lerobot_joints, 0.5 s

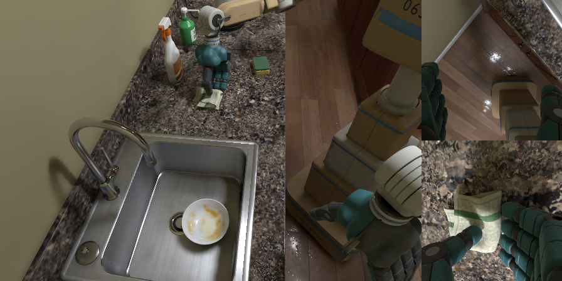R joints 12 50 84 -123 87 -38, 497 -508 914, 18 13 -98, -78 -59 -22, 29, tips 0 -30 181, 43 26 183, 14 26 183, -14 26 183, -43 26 183. L joints 53 15 64 18 -115 99, 652 242 1037, 0 0 -100, 0 -100 0, 156, tips 0 97 180, 43 -93 183, 14 -93 183, -14 -93 183, -43 -93 183. Torso joints 629. Camera 974 258 1650, -32 -56 -77, -81 58 -8
{"right_j1.pos": 12.0, "right_j2.pos": 49.9, "right_j3.pos": 83.8, "right_j4.pos": -123.1, "right_j5.pos": 86.8, "right_j6.pos": -37.8, "right_grip.pos": 19, "right_thumb_x.pos": 0.0, "right_thumb_y.pos": -29.5, "right_thumb_z.pos": 180.7, "right_index_x.pos": 42.7, "right_index_y.pos": 25.8, "right_index_z.pos": 183.5, "right_middle_x.pos": 14.2, "right_middle_y.pos": 25.8, "right_middle_z.pos": 183.5, "right_ring_x.pos": -14.2, "right_ring_y.pos": 25.8, "right_ring_z.pos": 183.5, "right_little_x.pos": -42.7, "right_little_y.pos": 25.8, "right_little_z.pos": 183.5, "left_j1.pos": 52.9, "left_j2.pos": 15.3, "left_j3.pos": 63.6, "left_j4.pos": 17.6, "left_j5.pos": -114.6, "left_j6.pos": 99.3, "left_grip.pos": 100, "left_thumb_x.pos": 0.0, "left_thumb_y.pos": 96.6, "left_thumb_z.pos": 180.2, "left_index_x.pos": 42.7, "left_index_y.pos": -93.4, "left_index_z.pos": 183.4, "left_middle_x.pos": 14.2, "left_middle_y.pos": -93.4, "left_middle_z.pos": 183.4, "left_ring_x.pos": -14.2, "left_ring_y.pos": -93.4, "left_ring_z.pos": 183.4, "left_little_x.pos": -42.7, "left_little_y.pos": -93.4, "left_little_z.pos": 183.4, "t1.pos": 629.1}

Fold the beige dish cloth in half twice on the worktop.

{"right_j1.pos": 17.8, "right_j2.pos": 46.7, "right_j3.pos": 81.9, "right_j4.pos": -134.0, "right_j5.pos": 100.5, "right_j6.pos": -37.5, "right_grip.pos": 27, "right_thumb_x.pos": 0.0, "right_thumb_y.pos": -37.1, "right_thumb_z.pos": 180.6, "right_index_x.pos": 42.7, "right_index_y.pos": 34.1, "right_index_z.pos": 183.6, "right_middle_x.pos": 14.2, "right_middle_y.pos": 34.1, "right_middle_z.pos": 183.6, "right_ring_x.pos": -14.2, "right_ring_y.pos": 34.1, "right_ring_z.pos": 183.6, "right_little_x.pos": -42.7, "right_little_y.pos": 34.1, "right_little_z.pos": 183.6, "left_j1.pos": 52.9, "left_j2.pos": 15.3, "left_j3.pos": 63.8, "left_j4.pos": 17.7, "left_j5.pos": -114.7, "left_j6.pos": 99.3, "left_grip.pos": 100, "left_thumb_x.pos": 0.0, "left_thumb_y.pos": 96.6, "left_thumb_z.pos": 180.2, "left_index_x.pos": 42.7, "left_index_y.pos": -93.4, "left_index_z.pos": 183.4, "left_middle_x.pos": 14.2, "left_middle_y.pos": -93.4, "left_middle_z.pos": 183.4, "left_ring_x.pos": -14.2, "left_ring_y.pos": -93.4, "left_ring_z.pos": 183.4, "left_little_x.pos": -42.7, "left_little_y.pos": -93.4, "left_little_z.pos": 183.4, "t1.pos": 629.1}
